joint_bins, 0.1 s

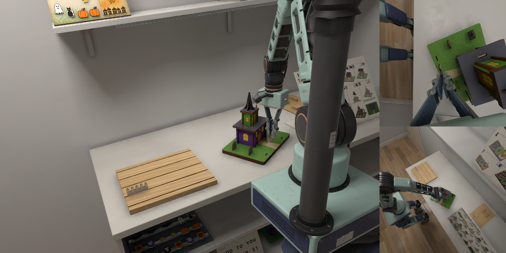R joints 20 22 -3 123 2 36 -135, 397 -150 90, 0 1 -100, 94 35 0, 3. Torso joints 390. Base. Camera -417 529 650, 83 -34 -44, -42 -90 -10

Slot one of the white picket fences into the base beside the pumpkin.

136 135 129 116 128 132 117 0 128 128 128 128
